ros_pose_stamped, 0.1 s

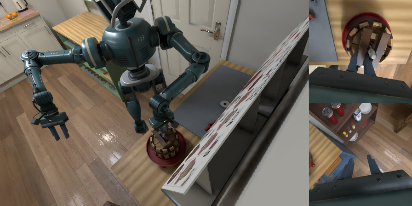R 407 -469 1059, 49 -6 -87, -13 -99 0, 40. L 512 29 991, 1 0 -100, 28 -96 0, 19. Base. Camera 924 -15 1701, -64 5 -76, 26 95 -16
right_pose: {position: {x: 0.4073, y: -0.4692, z: 1.0594}, orientation: {x: 0.964, y: -0.063, z: 0.257, w: 0.015}}
right_gripper: {position: 0.0401}
left_pose: {position: {x: 0.5119, y: 0.0292, z: 0.9909}, orientation: {x: 0.990, y: 0.142, z: 0.002, w: 0.001}}
left_gripper: {position: 0.0189}
base: {forward: 0.0000, left: 0.0000, turn_left: 0.000}

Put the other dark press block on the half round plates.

left_pose: {position: {x: 0.5120, y: 0.0292, z: 0.9908}, orientation: {x: 0.990, y: 0.142, z: 0.002, w: -0.001}}
left_gripper: {position: 0.0339}
base: {forward: -0.0001, left: 0.0002, turn_left: 0.000}
